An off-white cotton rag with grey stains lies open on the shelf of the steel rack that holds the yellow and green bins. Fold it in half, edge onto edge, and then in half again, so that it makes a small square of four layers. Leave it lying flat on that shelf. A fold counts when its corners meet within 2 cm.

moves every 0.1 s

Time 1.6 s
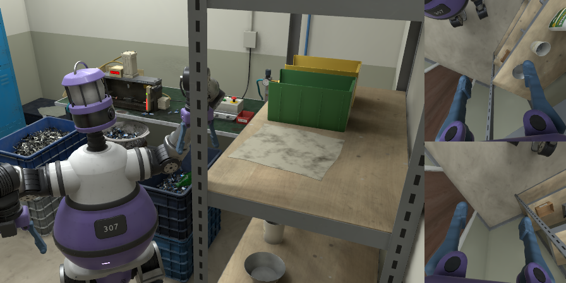C526 R379675443500600500593500538100e318636493 L489638518500600500593500538100e497620588

hold
R500498500 L500498500
R500494500e500494500 L500494500e500494500
R500488500e500487500 L500488500e501487501
R500482500e500481500 L500482500e500481500
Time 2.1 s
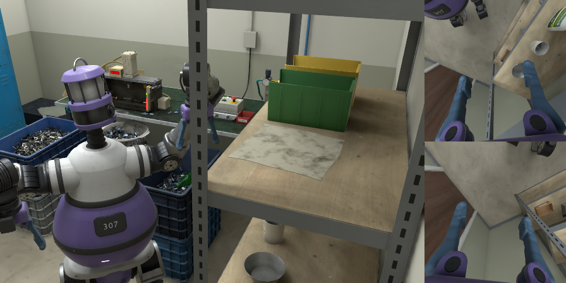C526 R379671443500600500593500538100e318633493 L489634518500600500593500538100e496617588

R500477500e501479500 L500477500e499479499
R500474500e501478500 L500474500e498479498
R500476500e501479500 L500476500e498479499
R500479500e500480500 L500479500e499480500
R500481500e500480500 L500481500e500480500
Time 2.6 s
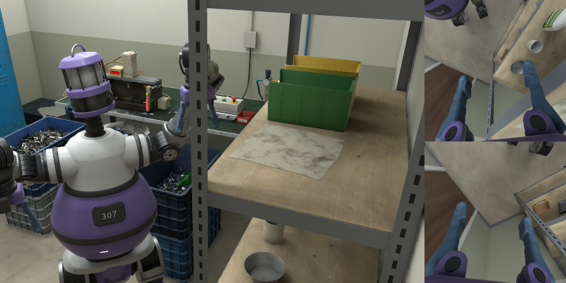C526 R379657443500600500593500538100e319621493 L489620518500600500593500538100e496605588

R500482500e499480500 L500482500e501481500
R500481500e500480500 L500481500e501481500
R500480500e500480500 L500480500e501480500
R500479500e500480500 L500479500e499479500
R500480500e500480500 L500480500e500480500
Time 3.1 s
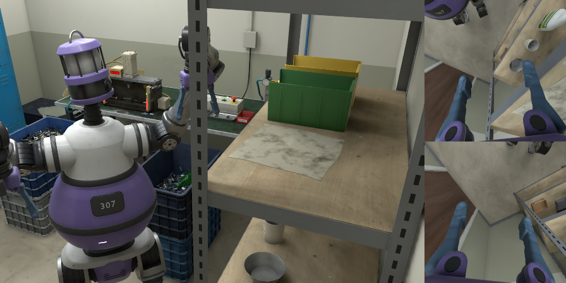C526 R379646443500600500593500538100e319610493 L489609518500600500593500538100e496594588

R500481500e500480500 L500481500e501480500
R500480500e500480500 L500480500e500480500
R500480500e500480500 L500480500e500480500
R500481500e499480500 L500481500e501481500
R500485500e498481499 L500485500e502481502
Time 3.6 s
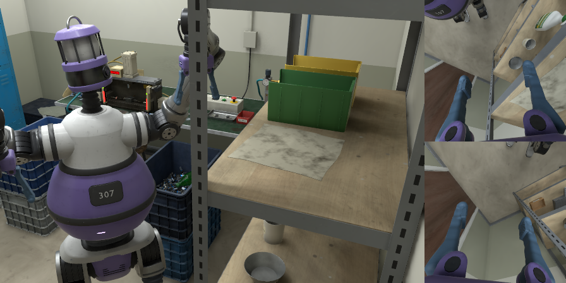C526 R379635443500600500593500538100e319598493 L489598518500600500593500538100e496583588

R500491500e498486499 L500491500e502486503
hold
R500500500
hold
hold
hold
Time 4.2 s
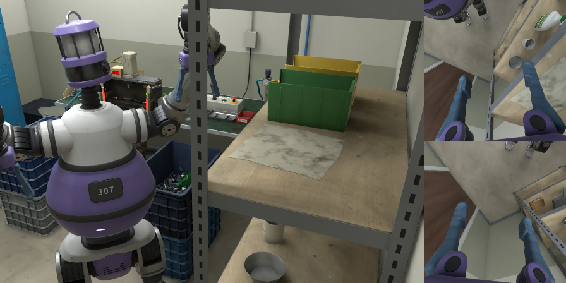C526 R379634443500600500593500538100e318595493 L489597518500600500593500538100e497579588

L502501499499489500500e505503499
L505503497499477500494e510506498
L509506496498467500500e511507498
L510507495497460500491e511508499
L510506495497457500500e508506500
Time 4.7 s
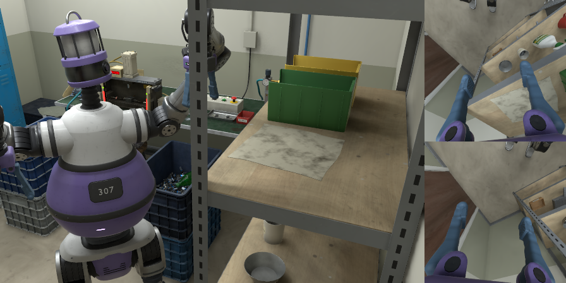C526 R379634443500600500593500538100e318595493 L492599516501600497565502576091e501583588

L510506495497455500496e506503500
L510506495497455500500e504502501
L510506495497455500497e503502500
L510506495497455500500e502502499
L510507495497456500496e502502499
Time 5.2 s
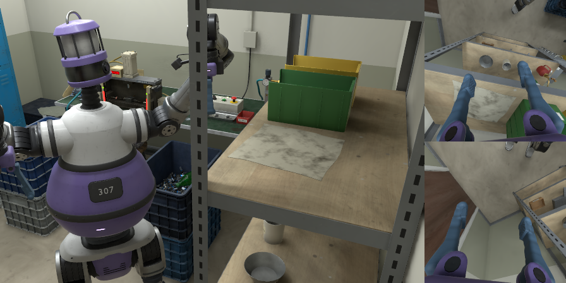C526 R379634443500600500593500538100e318595493 L498603514505600494484507598084e503584588

L511507495497456500500e503502499
L512506494495456500500e504503499
L515504492491456501500e509507502
L519503491487457502496e512508505
L521502490485458502500e513509507
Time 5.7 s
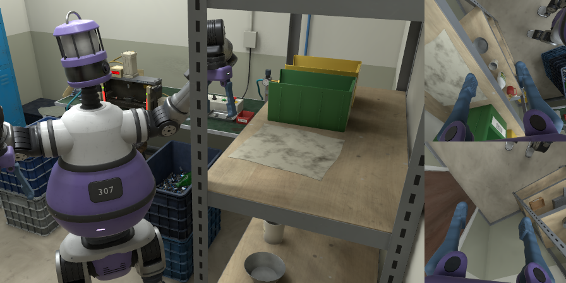C526 R379634443500600500593500538100e318595493 L506606509511599487416516552076e507587588

L521502490485458501500e511508506
L521502489485458501500e511509504
L521502489485458501497e508506503
L521502490485458501500e506506501
L521501491484458501500e504504499
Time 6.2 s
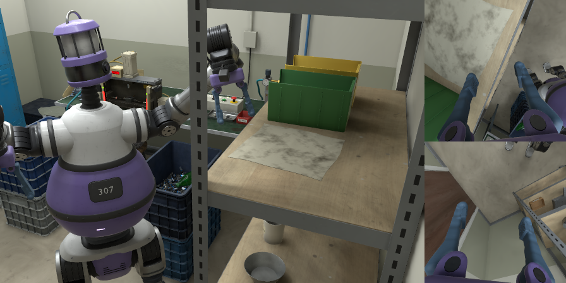C526 R379634443500600500593500538100e318595493 L518607504526593473406517469073e512591590

L522501490484458502500e504505495
L523503490485459502497e502504491
L528509486489468501500
L532513482492479500500
L527513484496489500500
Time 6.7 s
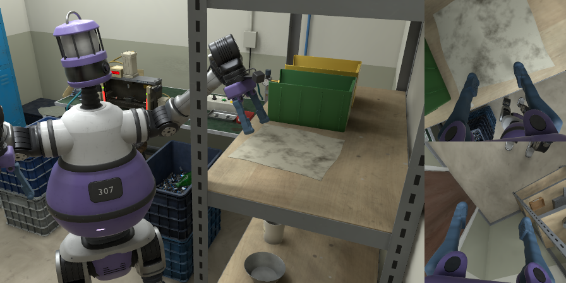C526 R379634443500600500593500538100e318595493 L533610496542587473445501417070e513594585

L519510489
L509505495
hold
hold
hold
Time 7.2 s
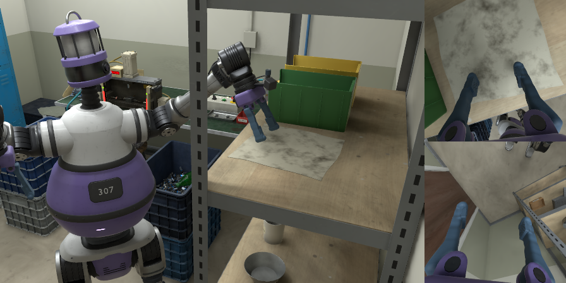C526 R379634443500600500593500538100e318595493 L538613493542587474447500415070e514595582

hold
L500502500
L500504500
L500506500
L500506500
L500506500
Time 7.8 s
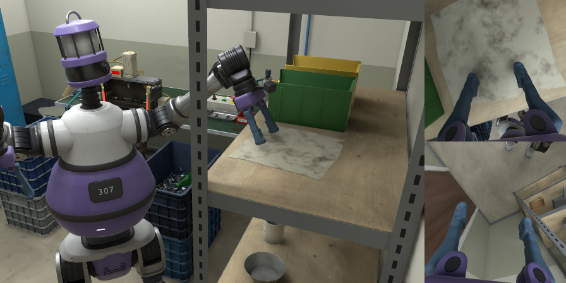C526 R379634443500600500593500538100e318595493 L538615493543587474447500415070e515596583

L500506500
L500506500
L500505500
L500505500
L500500500
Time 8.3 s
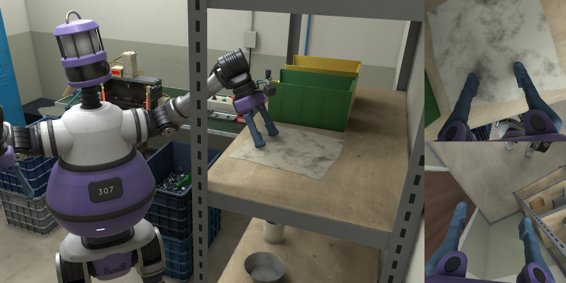C526 R379634443500600500593500538100e318595493 L538617494543586473447500415070e516597584

hold
hold
hold
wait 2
L500502499
L498503500
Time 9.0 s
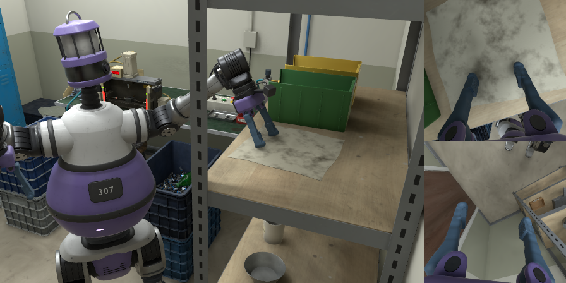C526 R379634443500600500593500538100e318595493 L537617494543587474447500415070e516597583

L488503502500497500500
L477503504500494500500
L471503505500493500500
L472501505500493501497
L482492504
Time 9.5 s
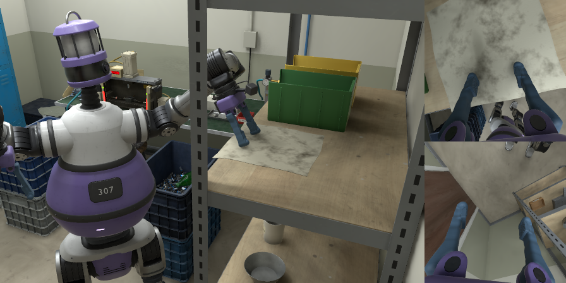C526 R379634443500600500593500538100e318595493 L525617496545586478456500410069e513594584

L491481503500499500490
L492473503500500500495
L491473504
L494484503
hold
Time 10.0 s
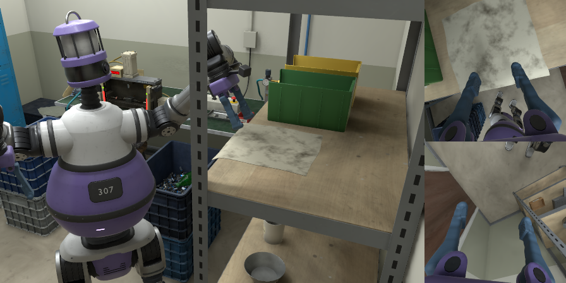C526 R379634443500600500593500538100e318595493 L521606498545586478457500410062e509590582

hold
hold
hold
hold
L496501501506505493500
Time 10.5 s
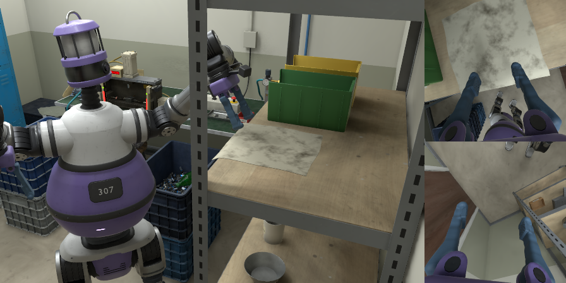C526 R379634443500600500593500538100e318595493 L522606498546586479456501410062e509590582

L492502504512512486495
L488501506518518479500e488489501
L485501507522522473492e485487503
L484502507524524471500e486489504
L485502507524524472497e488491506
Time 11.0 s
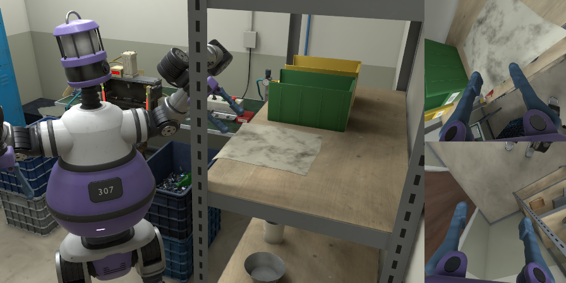C526 R379634443500600500593500538100e318595493 L514607501575564484440557444051e502584583

L485502506524524472500
L484503506524524472497
L485507505523523473500e504501505
L488513503521521475500e508504504
L497525500517517481500e511507501
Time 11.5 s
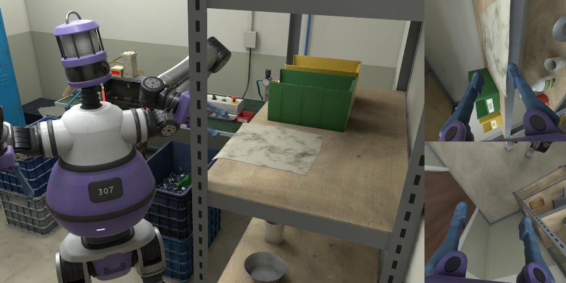C526 R379634443500600500593500538100e318595493 L506612504590530467469595499048e501583587

L506532497512512487500e518515495
L517523492506506493500e519516494
L523509490e514512498
L520502492500500500500e511509500
L513501495500500500474e510509500
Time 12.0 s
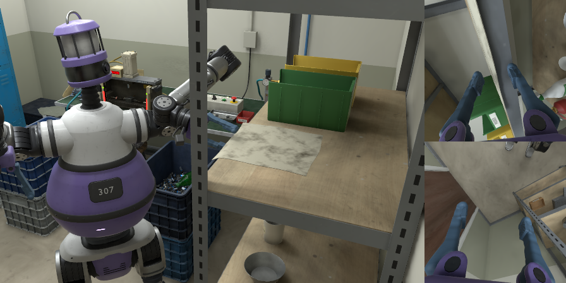C526 R379634443500600500593500538100e318595493 L515620500589524462478597510048e509589585

hold
L500499499500500500460
L500498500499500500460
L501496500499500500471
L501497500
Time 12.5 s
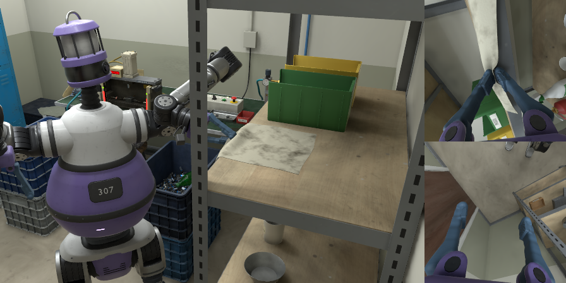C526 R379634443500600500593500538100e318595493 L515620500589525462477597510002e511591585

hold
hold
hold
hold
hold
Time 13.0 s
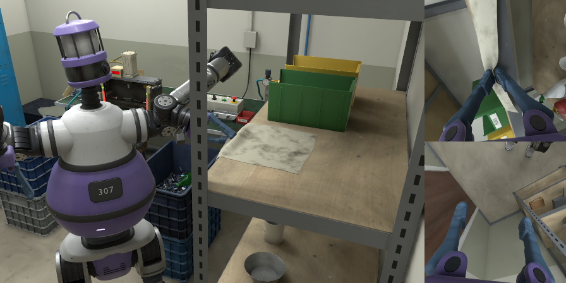C526 R379634443500600500593500538100e318595493 L515620500589524462477597510002e510590585

hold
hold
hold
hold
hold
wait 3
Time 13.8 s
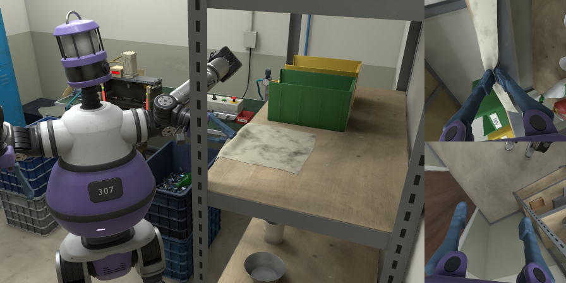C526 R379634443500600500593500538100e318595493 L515620500589524462477597510002e510590585

hold
hold
hold
hold
hold
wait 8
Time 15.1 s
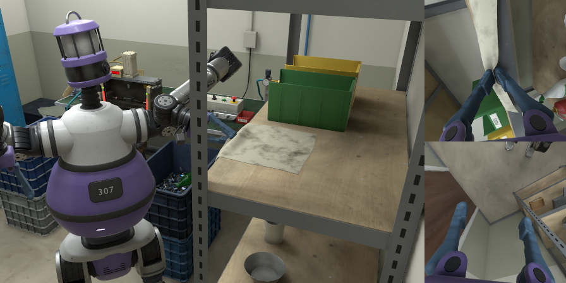C526 R379634443500600500593500538100e318595493 L515620500589524462478597510002e510590585

hold
hold
hold
hold
hold
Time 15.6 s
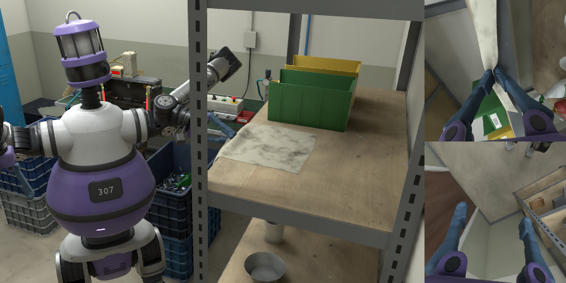C526 R379634443500600500593500538100e318595493 L515620500589524462478597510002e510590585

hold
hold
hold
hold
hold
hold
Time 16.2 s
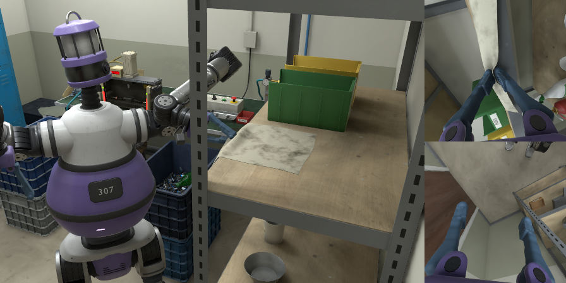C526 R379634443500600500593500538100e318595493 L515620500589524462478597510002e510590585

hold
hold
hold
hold
hold
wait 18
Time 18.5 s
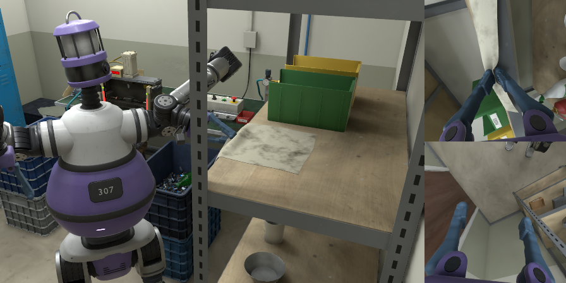C526 R379634443500600500593500538100e318595493 L515620500589524462478597510002e510590585

L500496500501500503500
L499491500502500506500
L499487501503500508500
L500486501504500510500
L505487498506500513500
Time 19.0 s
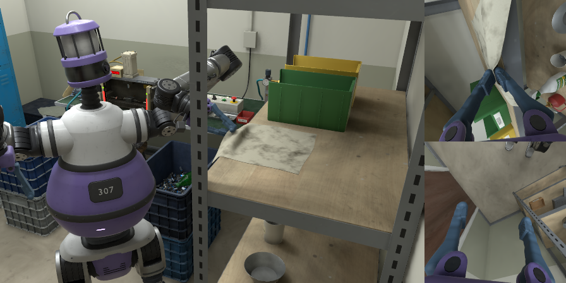C526 R379634443500600500593500538100e318595493 L515614500585540464463592515002e511590587

L512489495507500516500
L520492492507501518500
L527493489507501519500
L534494486508500519500
L538496484508501518500
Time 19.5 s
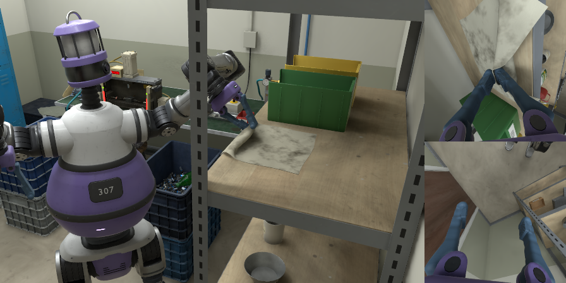C526 R379634443500600500593500538100e318595493 L530610494564572473434570528002e513593584

L541498483507501516500
L543500483506500514500
L541503483504500511500
L538506484503501507500
L532508487
